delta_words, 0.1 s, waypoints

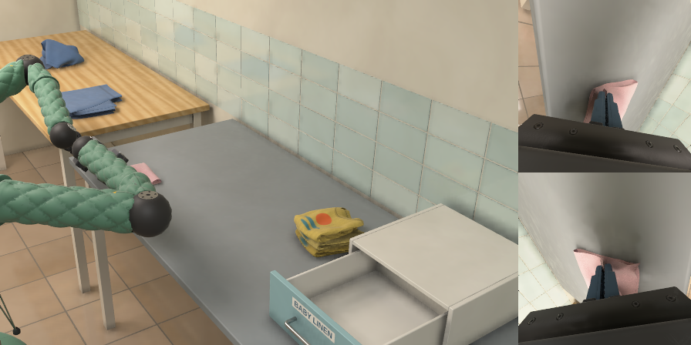R -429 996 1905, 53 74 42, -63 67 -39, 3. L -513 992 1986, 61 74 30, 63 -67 39, 2. Base. Camera 1020, 0 45 89, 100 -1 0

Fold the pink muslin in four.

R right 0 tipnear 1 open 17 L left 2 down 2 tipaway 0 close 2 B500500500
